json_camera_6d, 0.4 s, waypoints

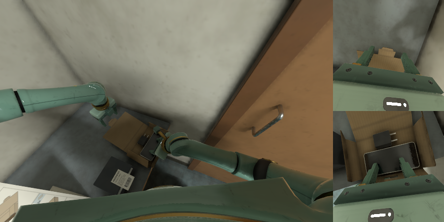R -57 179 621, -51 26 82, 47 -71 52, 59. L -306 39 652, -10 55 83, 47 -71 52, 76. Base. Head -5 54. Camera 1433, 0 -59 -81
{"right": {"position": [-0.057, 0.179, 0.621], "rotation": [-0.720, -0.652, -0.238, 0.473, -0.711, 0.520], "gripper": 0.059}, "left": {"position": [-0.306, 0.039, 0.652], "rotation": [-0.877, -0.445, 0.183, 0.470, -0.710, 0.524], "gripper": 0.076}, "base": [0.000, 0.000, 0.000], "head": [-0.091, 0.940]}

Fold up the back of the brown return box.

{"right": {"position": [-0.057, 0.182, 0.624], "rotation": [-0.723, -0.650, -0.234, 0.470, -0.711, 0.523], "gripper": 0.059}, "left": {"position": [-0.304, 0.076, 0.705], "rotation": [-0.880, -0.423, 0.215, 0.470, -0.711, 0.524], "gripper": 0.076}, "base": [0.000, 0.000, 0.000], "head": [-0.090, 0.940]}
